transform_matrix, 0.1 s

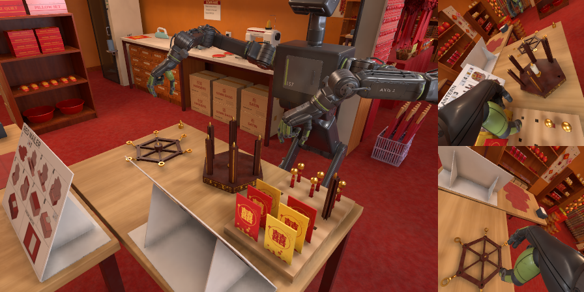R 522 -399 244, 1 1 -100, 86 -51 0, 52, tips 15 13 124, 24 81 126, 6 80 125, -10 40 66, -21 39 59. L 462 179 208, 0 -3 -100, -55 84 -2, 27, tips 15 -18 124, 15 -76 125, 6 -44 74, -10 -41 65, -22 -39 59. Base. Camera 1169 530 626, -63 -59 -50, -68 73 0
right matrix: 0.507 0.862 0.009 0.522 0.862 -0.507 0.007 -0.399 0.011 0.004 -1.000 0.244; gripper: 0.052; thumb: 0.015 0.013 0.124; index: 0.024 0.081 0.126; middle: 0.006 0.080 0.125; ring: -0.010 0.040 0.066; little: -0.021 0.039 0.059
left matrix: -0.838 -0.546 0.001 0.462 -0.546 0.837 -0.029 0.179 0.015 -0.025 -1.000 0.208; gripper: 0.027; thumb: 0.015 -0.018 0.124; index: 0.015 -0.076 0.125; middle: 0.006 -0.044 0.074; ring: -0.010 -0.041 0.065; little: -0.022 -0.039 0.059
base: 0.000 0.000 0.000

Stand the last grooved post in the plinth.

right matrix: 0.507 0.862 0.009 0.522 0.862 -0.507 0.008 -0.399 0.011 0.004 -1.000 0.244; middle: 0.006 0.081 0.125
left matrix: -0.729 -0.685 -0.002 0.468 -0.685 0.729 -0.013 0.242 0.011 -0.008 -1.000 0.208; thumb: 0.015 -0.017 0.124; ring: -0.010 -0.041 0.066; little: -0.021 -0.039 0.059
